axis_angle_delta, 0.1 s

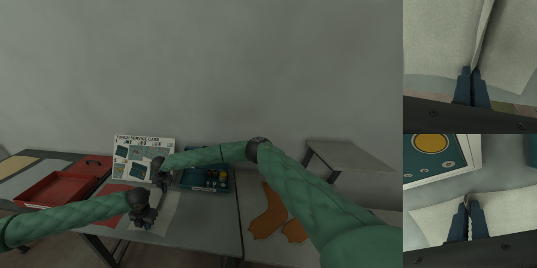R 707 199 16, 0 0 -100, -21 -98 0, 7. L 507 240 16, -1 0 -100, -22 -98 0, 3. Camera 155 2 718, 87 -4 -49, -5 -100 0

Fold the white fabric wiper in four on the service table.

right position: 0.0 -0.1 1.0; gripper: 0.6
left position: 0.0 0.0 0.9; rotation: -0.12 -0.64 0.76 0.6; gripper: 0.0
